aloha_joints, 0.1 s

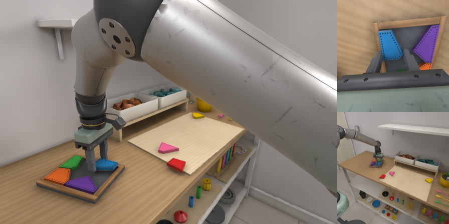R joints -29 56 -43 82 41 59 136, 646 29 38, 0 0 -100, -35 94 0, 47. Torso joints 500. Base. Camera 178 301 401, 57 -74 -36, -79 -62 3
[-0.504, 0.971, -0.758, 1.431, 0.721, 1.033, 2.371, 0.43, 0.500, 0.000, 0.000, 0.000]

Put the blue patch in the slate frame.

[-0.501, 0.976, -0.754, 1.431, 0.724, 1.028, 2.369, 0.40, 0.501, 0.000, 0.000, 0.000]
